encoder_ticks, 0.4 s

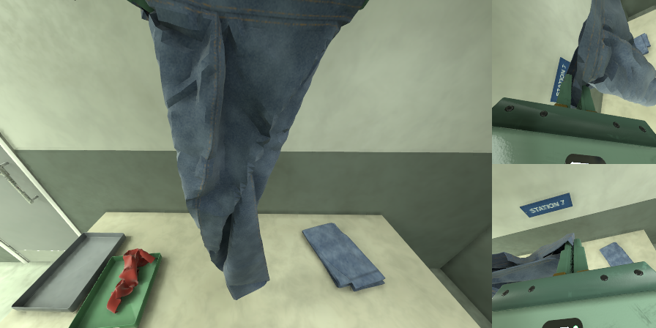R joints 147 34 -91 88 -124 110 20, 450 -174 1907, 82 -1 -58, -2 -100 0, 3. L joints 119 43 -57 87 -105 93 -81, 454 154 1908, 62 -65 -44, -58 0 -81, 10. Torso joints 758. Base. Head 0 31. Camera 101 0 1819, 85 0 -52, 0 -100 0
3721,2430,1009,3053,634,3303,2274,3,3398,2538,1395,3043,851,3105,1127,10,758,0,0,2048,2049,2406

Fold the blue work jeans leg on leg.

3725,2430,1007,3053,632,3305,2272,5,3400,2538,1397,3041,850,3104,1126,5,759,0,0,2048,2048,2407
